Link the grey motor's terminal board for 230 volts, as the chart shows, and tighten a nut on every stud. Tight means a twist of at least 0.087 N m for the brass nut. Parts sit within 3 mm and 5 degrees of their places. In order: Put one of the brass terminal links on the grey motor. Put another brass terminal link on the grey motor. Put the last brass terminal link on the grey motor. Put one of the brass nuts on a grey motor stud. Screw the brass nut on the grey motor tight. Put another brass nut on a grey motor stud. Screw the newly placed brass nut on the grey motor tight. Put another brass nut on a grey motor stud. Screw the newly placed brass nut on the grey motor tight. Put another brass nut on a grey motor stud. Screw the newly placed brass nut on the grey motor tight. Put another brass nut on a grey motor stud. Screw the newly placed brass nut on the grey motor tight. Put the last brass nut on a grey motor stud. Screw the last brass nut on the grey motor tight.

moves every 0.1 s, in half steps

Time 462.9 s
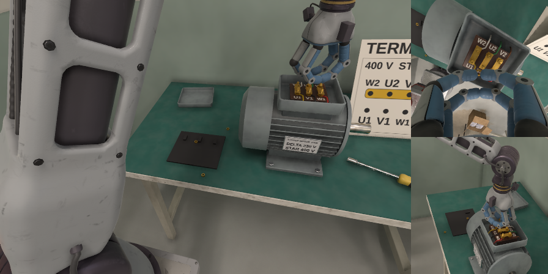C542 R560566368500600500597500524004t519490631i518509630m482506630r482494630e491479308

R513518498500498500500i502494497
R507516499500498500500i502494497
R504512500500498500500i502494497
R503508499i502494497
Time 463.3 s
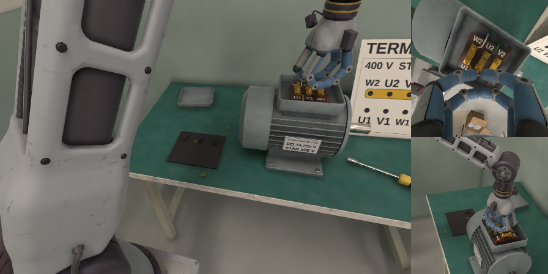C542 R562570367500600500597500526004t519490631i518509631m482506630r482494630e493480309

R503504499i502494497
Ri502494497
Ri502494497
Ri502494497
R500502500i502494497
R500506500i502494497
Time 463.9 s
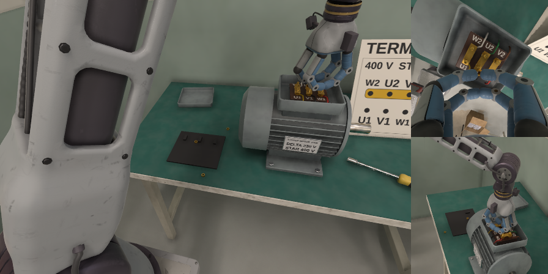C542 R563570367500600500597500526004t519490631i518509631m482506630r482494630e493481309

R500508500i502494497
R498510499i502494497
R499508497i502494497
R498508499i502494497
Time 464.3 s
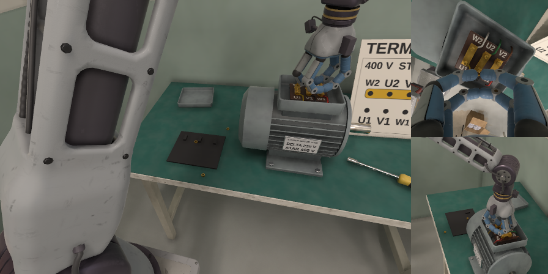C542 R563572367500600500597500526004t519490631i518509631m482506630r482494630e493481310

R500506500i502494497
R500506500i502494497
Ri502494497
Ri502494497
